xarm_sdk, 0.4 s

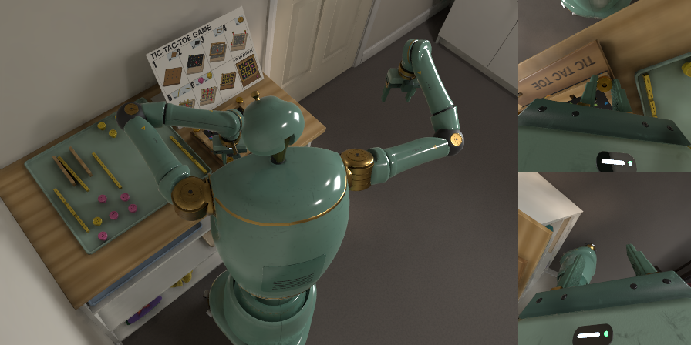R 405 -509 204, 0 0 -100, -17 -99 0, 75. L 355 86 58, 0 0 -100, 14 99 0, 26. Base. Camera -499 257 1386, 50 -17 -85, -23 -97 5
right.set_servo_cartesian([404.8, -509.4, 203.6, -180.0, -0.2, -9.8])
right.set_gripper_position(582)
left.set_servo_cartesian([355.4, 85.8, 58.2, -179.8, -0.2, 171.9])
left.set_gripper_position(198)
base.move(0.0, 0.0, 0.0)

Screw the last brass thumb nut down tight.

left.set_servo_cartesian([354.8, 85.8, 57.7, -179.8, -0.2, 169.5])
left.set_gripper_position(0)
base.move(0.0, 0.1, 0.0)
